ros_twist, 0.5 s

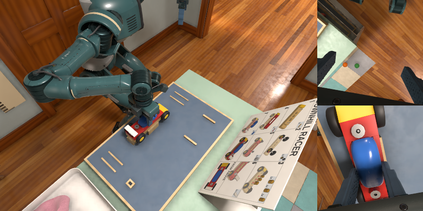R 284 -470 93, 0 0 -100, 85 -53 0, 38. L 352 -15 273, 0 0 -100, 0 100 0, 110. Base. Camera 420 -870 758, -12 58 -81, 98 20 0

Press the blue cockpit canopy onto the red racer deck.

right_twist: {linear: {x: -0.001, y: 0.000, z: 0.000}, angular: {x: 0.00, y: 0.00, z: 0.00}}
right_gripper: {position: 0.053}
left_twist: {linear: {x: 0.000, y: 0.000, z: 0.000}, angular: {x: 0.00, y: 0.00, z: 0.00}}
left_gripper: {position: 0.110}
cmd_vel: {linear: {x: 0.000, y: 0.000}, angular: {z: 0.000}}
